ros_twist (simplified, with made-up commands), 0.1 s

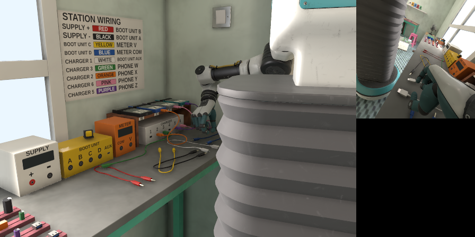R 280 -469 49, -23 20 -95, 28 95 13, 14, tips 17 26 106, 17 68 108, 6 43 74, -10 40 66, -22 39 59. Base. Camera 51 578 361, 31 -92 -23, -95 -32 0

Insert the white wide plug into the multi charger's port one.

twist: {linear: {x: -0.016, y: 0.002, z: -0.050}, angular: {x: 0.00, y: 0.00, z: 0.00}}
gripper: {position: 0.015}
thumb: {thumb_x: 0.000, thumb_y: 0.000, thumb_z: 0.000}
index: {index_x: 0.000, index_y: 0.000, index_z: 0.000}
middle: {middle_x: 0.000, middle_y: 0.000, middle_z: 0.000}
ring: {ring_x: 0.000, ring_y: 0.000, ring_z: 0.000}
little: {little_x: 0.000, little_y: 0.000, little_z: 0.000}
cmd_vel: {linear: {x: 0.000, y: 0.000}, angular: {z: 0.00}}
